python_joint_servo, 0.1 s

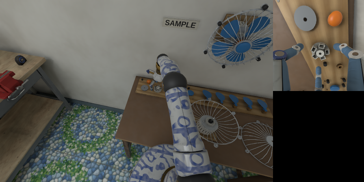R joints -19 69 -11 48 11 63 56, 672 153 811, 0 0 -100, 69 -72 0, 92, tips 0 -54 146, 47 27 147, -47 27 146. Torso joints 530. Base. Camera 14 168 1548, 61 14 -78, 23 -97 0
arm.servo_j([-0.323, 1.208, -0.193, 0.846, 0.197, 1.104, 0.970])
arm.gripper.move(0.092)
arm.move_thumb(0.000, -0.054, 0.146)
arm.move_index(0.047, 0.027, 0.147)
arm.move_middle(-0.047, 0.027, 0.146)
torso.move(0.530)
base.move(0.000, 0.000, 0.000)

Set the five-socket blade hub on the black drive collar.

arm.servo_j([-0.322, 1.206, -0.191, 0.851, 0.199, 1.098, 0.968])
arm.gripper.move(0.093)
arm.move_middle(-0.047, 0.028, 0.146)
